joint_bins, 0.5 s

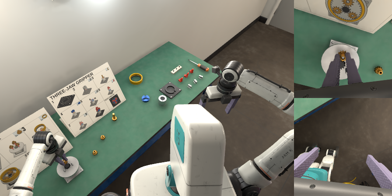R joints -19 137 49 103 137 -97 44, 364 -248 356, 0 0 -100, 0 -100 0, 128. L joints 101 92 -100 104 -90 90 -108, 358 511 90, 0 0 -100, 87 -49 0, 15. Torso joints 404. Base. Camera -97 140 1103, 62 -10 -78, -16 -99 0

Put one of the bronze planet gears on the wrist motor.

128 128 128 128 128 128 128 255 128 127 128 128 128 128 129 82 128 128 128 128
